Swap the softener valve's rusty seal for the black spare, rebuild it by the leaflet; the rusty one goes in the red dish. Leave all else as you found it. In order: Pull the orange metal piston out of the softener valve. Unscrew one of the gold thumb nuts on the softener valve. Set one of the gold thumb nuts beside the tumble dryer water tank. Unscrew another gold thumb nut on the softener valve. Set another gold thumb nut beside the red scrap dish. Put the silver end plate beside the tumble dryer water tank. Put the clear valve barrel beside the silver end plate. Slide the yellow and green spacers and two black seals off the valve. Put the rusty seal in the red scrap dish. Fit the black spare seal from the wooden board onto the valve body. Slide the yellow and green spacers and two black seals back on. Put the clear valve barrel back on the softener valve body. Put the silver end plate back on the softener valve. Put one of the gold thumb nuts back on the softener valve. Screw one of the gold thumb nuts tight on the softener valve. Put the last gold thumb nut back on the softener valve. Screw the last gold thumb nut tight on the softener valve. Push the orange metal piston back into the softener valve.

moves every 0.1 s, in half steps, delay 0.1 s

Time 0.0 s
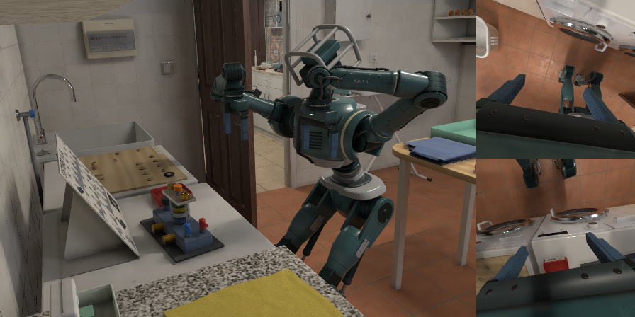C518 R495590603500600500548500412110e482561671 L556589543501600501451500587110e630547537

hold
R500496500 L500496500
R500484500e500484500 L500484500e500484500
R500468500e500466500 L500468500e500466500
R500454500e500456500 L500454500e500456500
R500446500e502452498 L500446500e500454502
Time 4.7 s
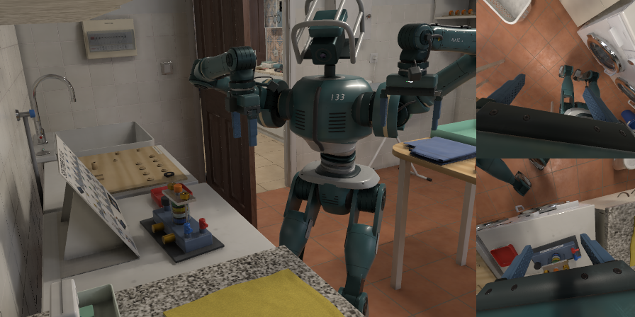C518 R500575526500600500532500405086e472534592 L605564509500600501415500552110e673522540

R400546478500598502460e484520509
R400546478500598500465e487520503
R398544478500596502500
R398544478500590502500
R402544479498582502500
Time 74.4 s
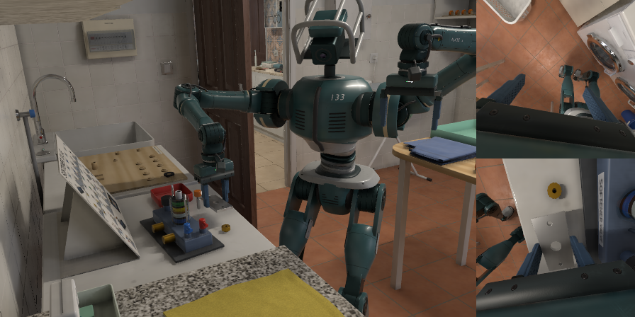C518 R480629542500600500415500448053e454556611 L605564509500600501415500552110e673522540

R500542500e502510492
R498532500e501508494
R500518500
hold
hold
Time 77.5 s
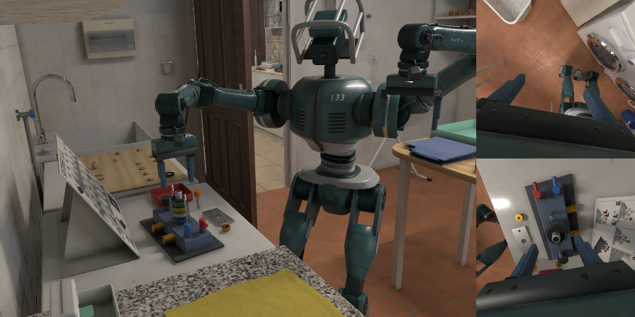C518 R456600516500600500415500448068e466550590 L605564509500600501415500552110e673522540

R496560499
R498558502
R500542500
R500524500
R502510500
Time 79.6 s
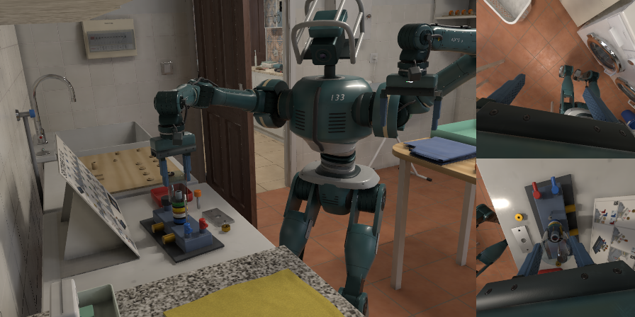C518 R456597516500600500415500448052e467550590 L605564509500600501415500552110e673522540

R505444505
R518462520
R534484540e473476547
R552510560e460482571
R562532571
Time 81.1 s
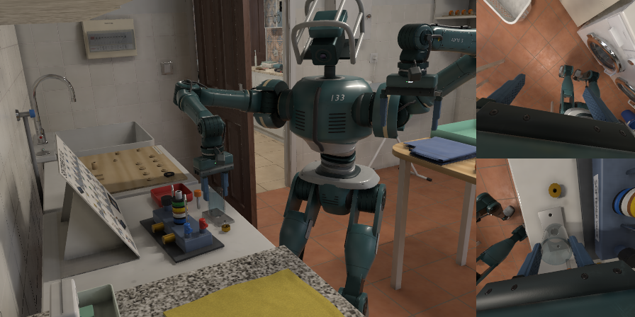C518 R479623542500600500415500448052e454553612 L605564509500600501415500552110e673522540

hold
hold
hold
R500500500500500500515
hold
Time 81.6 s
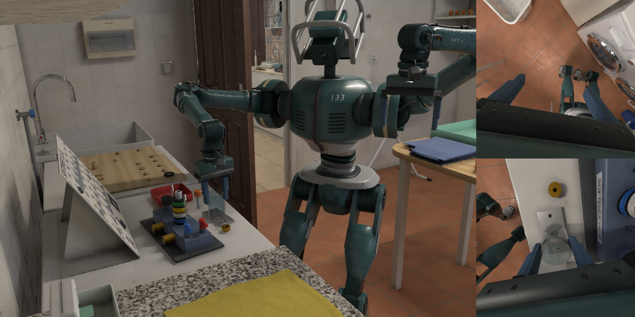C518 R479625542500600500415500448052e454555612 L605564509500600501415500552110e673522540

hold
hold
R498488500
R498460500
R495434495
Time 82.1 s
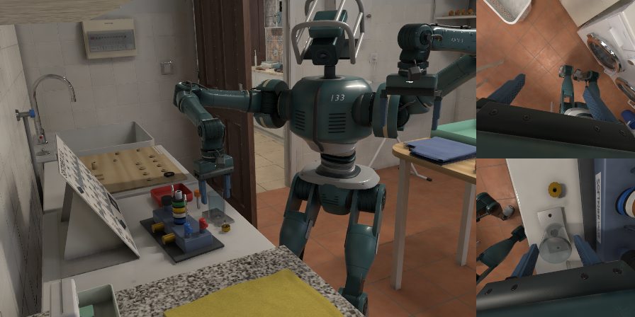C518 R479623542500600500415500448067e454554612 L605564509500600501415500552110e673522540

R485418483
R467416464500500500490
R445430441
R432448426e529484443
R426462417e538490426
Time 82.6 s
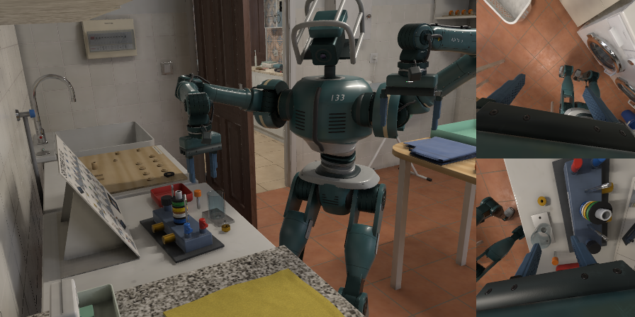C518 R470602532500600500414500448057e457548608 L605564509500600501415500552110e673522540

R431478420
R446498435
R465508456
R484508480
hold
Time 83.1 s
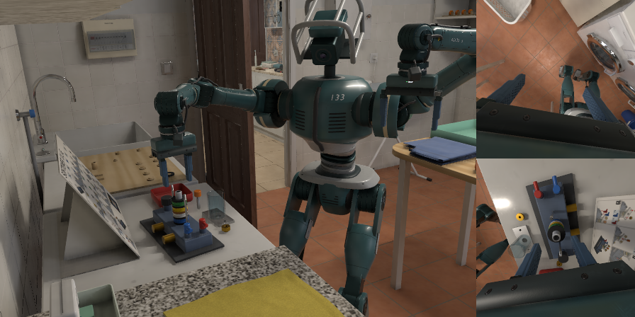C518 R456599516500600500415500448057e467549590 L605564509500600501415500552110e673522540

hold
hold
R498526498
R498550498
R498566500
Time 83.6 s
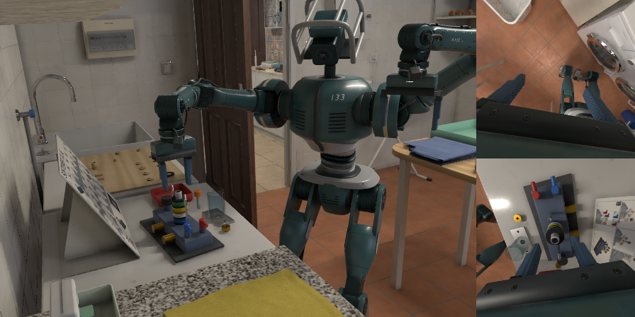C518 R456603515500600500415500448057e467550590 L606564509500600501415500552110e673522540

R500566500
R500554500
R498538500500500500473
R498520500
hold
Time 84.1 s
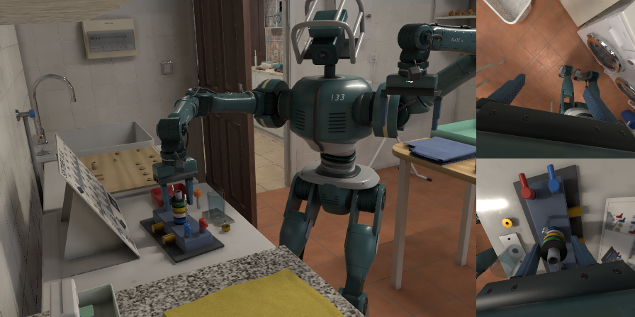C518 R456617515500600500415500448053e465557590 L605564509500600501415500552110e673522540

hold
hold
hold
R498496500
R498474498
R498448498
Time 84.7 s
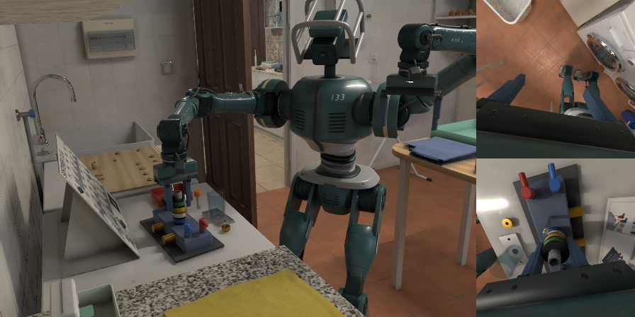C518 R456617516500600500415500448041e465557590 L605564509500600501415500552110e673522540

R498430500
R498428502
R495436505
R485450513
R465476538
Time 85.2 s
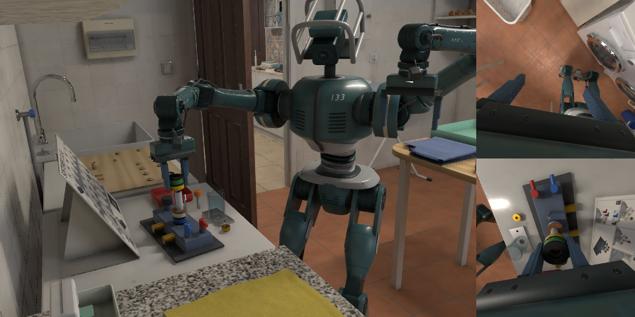C518 R455600516500600500415500448041e466551590 L605564509500600501415500552110e673522540

R444502562
R428524577
R423538580e460510573
R426548576
R429554573
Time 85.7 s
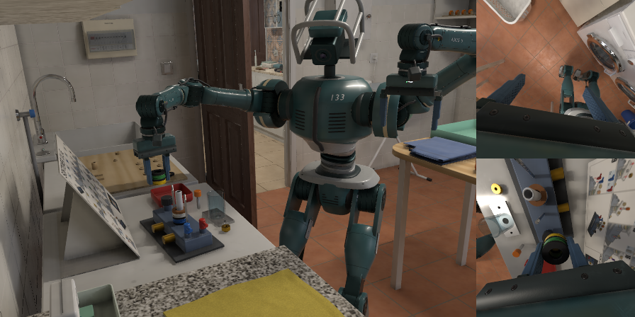C518 R438604534500600500415500448041e457551605 L605564509500600501415500552110e673522540

R434568568
R440582559
R453592545
R468596534
R484580519
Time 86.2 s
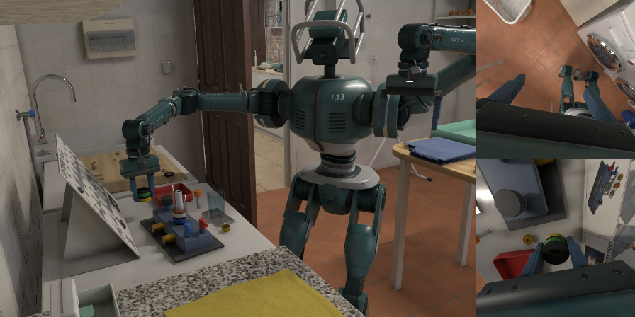C518 R423626550500600500415500448041e451560618 L605564509500600501415500552110e673522540

R492556507
R498538500
R502528498
R502516498
hold
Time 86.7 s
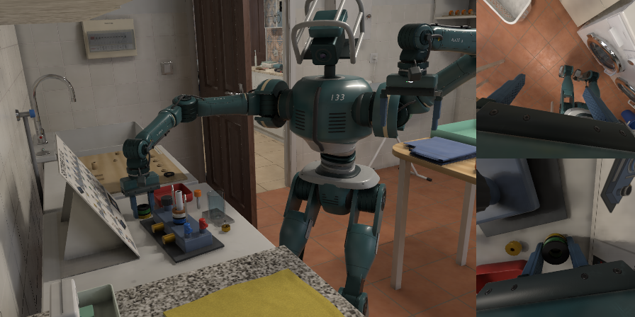C518 R421638551500600500415500448041e450567618 L605564509500600501415500552110e673522540

hold
hold
R500504500500500500515
hold
hold
hold
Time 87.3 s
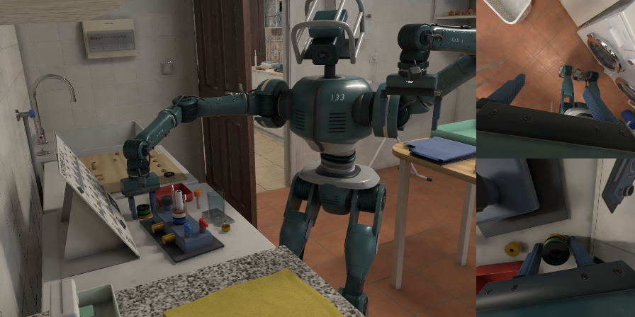C518 R421639551500600500415500448056e450567618 L605564509500600501415500552110e673522540

R500484500
R500458502
R504434499
R508418493
R516412481e508456493
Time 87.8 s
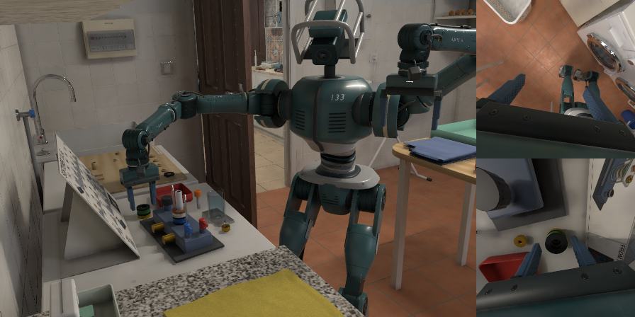C518 R422629551500600500415499448056e450564620 L605564509500600501415500552110e673522540

R532412464
R550420447
R563432436
R569444429
R573454428
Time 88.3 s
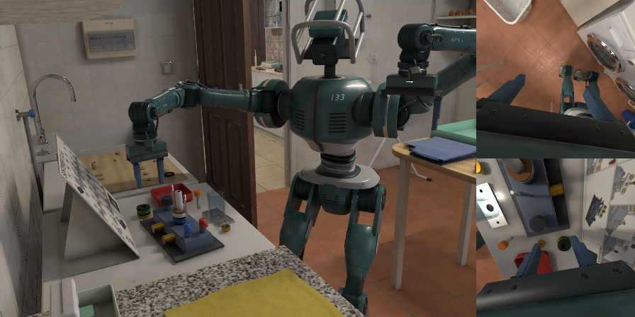C518 R434607538500600500415499448056e454554612 L605564509500600501415500552110e673522540

R575464426
R576470424
R568482431
R553496444
R534504464
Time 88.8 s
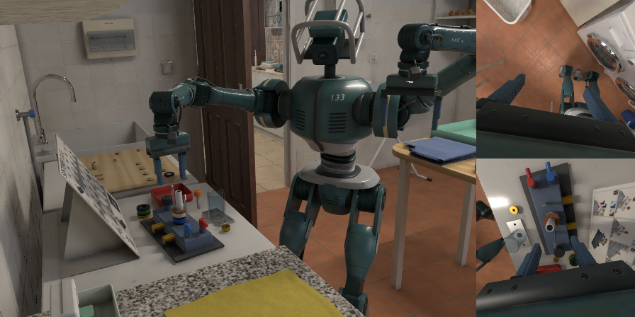C518 R453599519500600500415500448056e463549595 L605564509500600501415500552110e673522540

R516504485
hold
hold
hold
hold
R500526498
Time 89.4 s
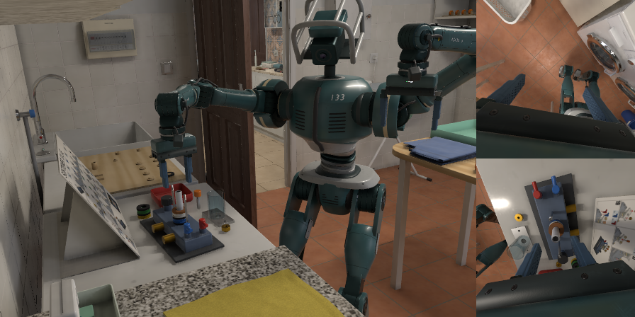C518 R456600516500600500415500448056e466550590 L605564509500600501415500552110e673522540

R500554498
R498570498
R498570500
R498558500
R500540500500500500474
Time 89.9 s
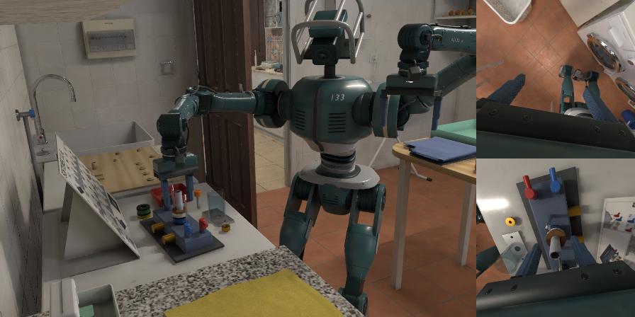C518 R456615516500600500415500448056e465556590 L605564509500600501415500552110e673522540

R500520500
R500506500
hold
hold
hold
R500496500
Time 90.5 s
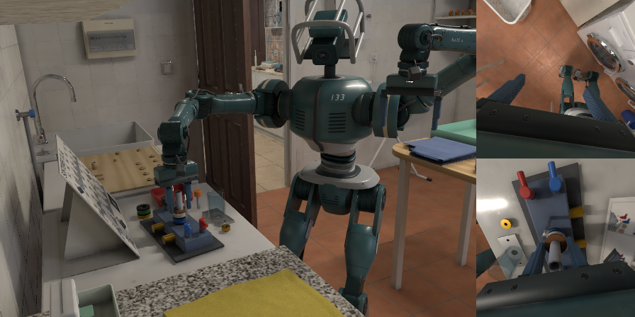C518 R456619515500600500415500448041e465559590 L605564509500600501415500552110e673522540

R500476500
R500454500e506470501
R498438500e508468502
R498434502e508470502
R500436502
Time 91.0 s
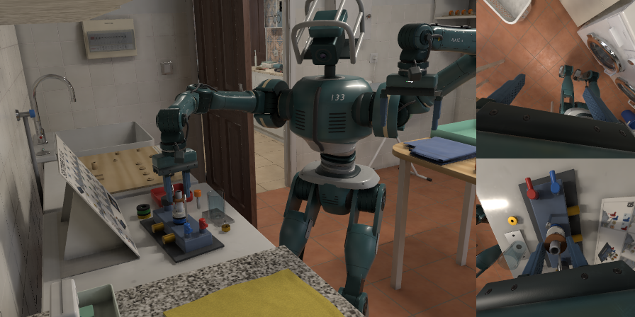C518 R456608515500600500415500448041e465554590 L605564509500600501415500552110e673522540

R499444506
R491466531
R482486564
R472500590
R469508604
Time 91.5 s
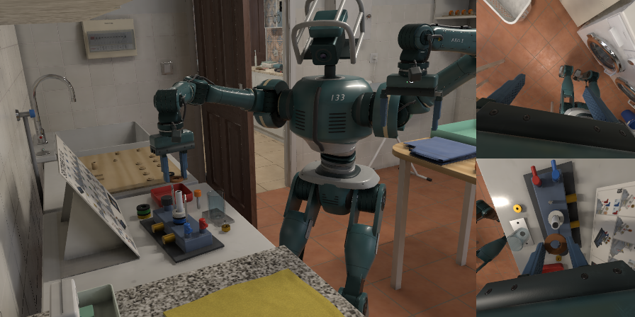C518 R453598525499600500415499448041e462548597 L605564509500600501415500552110e673522540

R468516610
R468524612
R470530610
R472534609
R473540605
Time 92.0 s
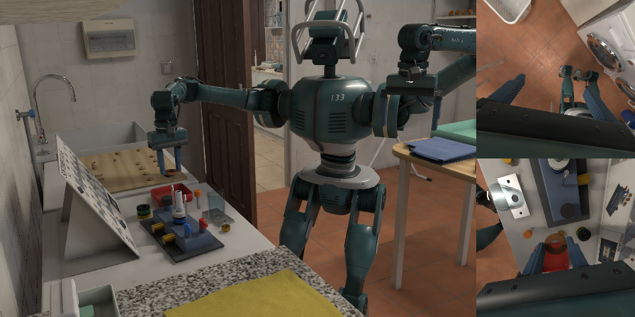C518 R445604555499600500415499448041e451551627 L605564509500600501415500552110e673522540

R474544601e497528598
R475554595e503530589
R478562585e507534579
R483566560
R491558533
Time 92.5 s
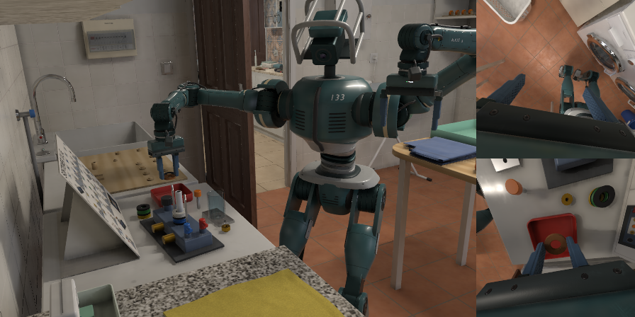C518 R438619580500600500415500448041e450560652 L605564509500600501415500552110e673522540

R497534512
hold
R500500500
hold
R500504500
R501518504
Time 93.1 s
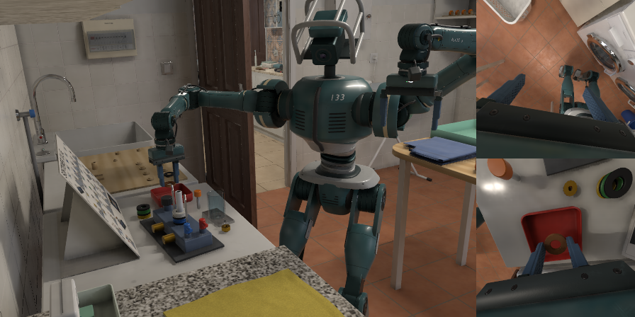C518 R437625582500600500415500448041e451563656 L605564509500600501415500552110e673522540

R503534507
R501544506
R499546504
R500538502
R500526500498500500515
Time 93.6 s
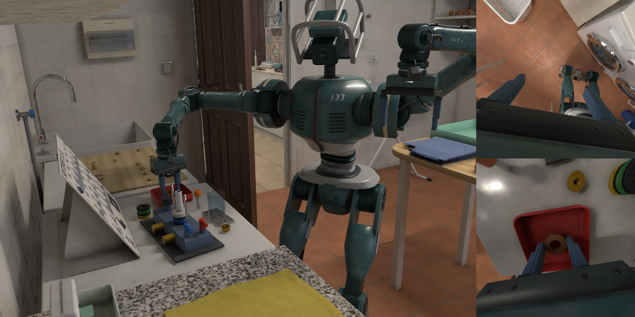C518 R438635584500600500415500448041e451565656 L605564509500600501415500552110e673522540

R500512500
hold
hold
R500496500
R500472500
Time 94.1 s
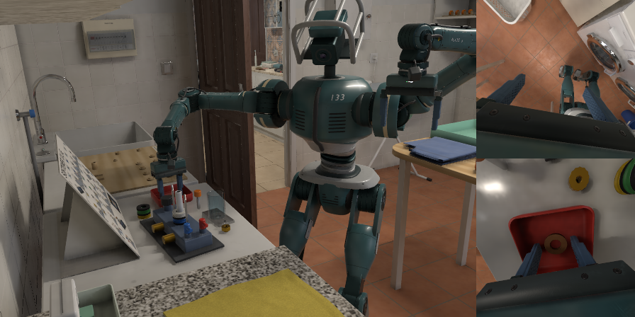C518 R438637584500600500415500448056e451566656 L605564509500600501415500552110e673522540

R502450502
R498450520
R492460545500500500504
R483472578
R477482606502500500497
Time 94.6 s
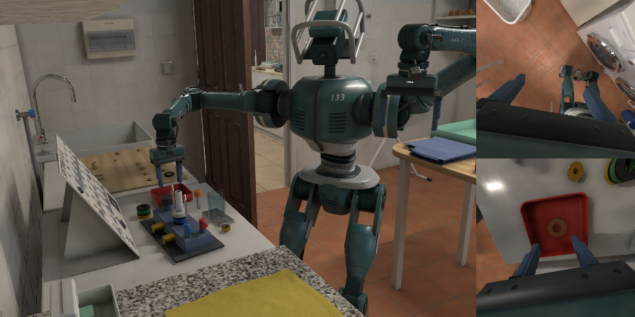C518 R437626591500600499415499448060e452566662 L605564509500600501415500552110e673522540

R475490617
R476494620
R476500620e559542578
R477504616e557542566
R479512598e549536547
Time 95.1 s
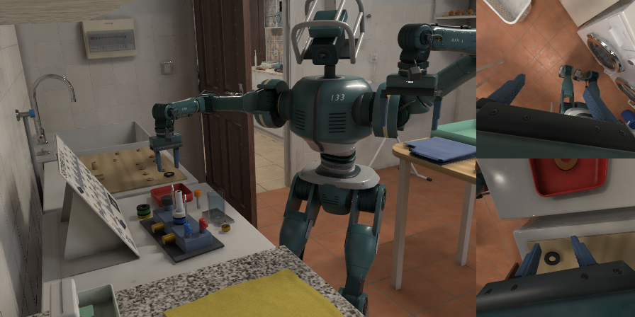C518 R430624622499600499415499448057e466575686 L605564509500600501415500552110e673522540

R482516574e536522532
R490512539
R497504514
R500500500500500500500
R500500500
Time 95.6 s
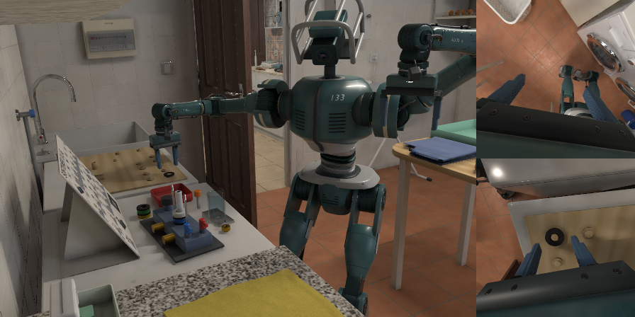C518 R427627636500600500415500448057e474580693 L605564509500600501415500552110e673522540

hold
R500504500
R502522500
R503540503
R502542502
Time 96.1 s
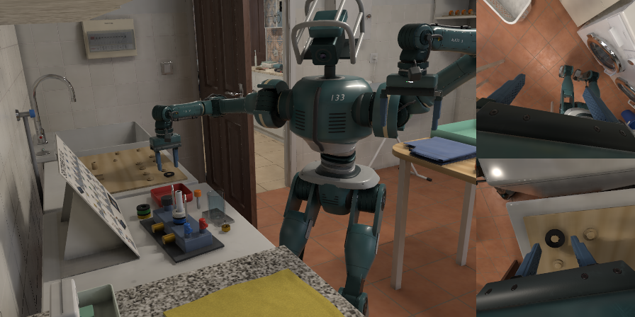C518 R427630636500600500415500448057e474580694 L605564509500600501415500552110e673522540

R500530500500500500473
R500514500
hold
hold
R500500500
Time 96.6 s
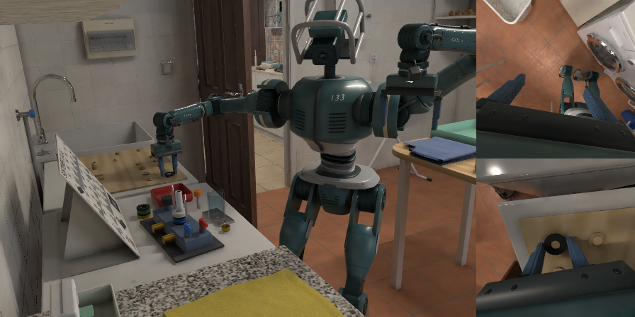C518 R427635636500600500415500448041e475580694 L605564509500600501415500552110e673522540

hold
R500498500
R500480500
R501462494
R506458473
R514464446e471492473
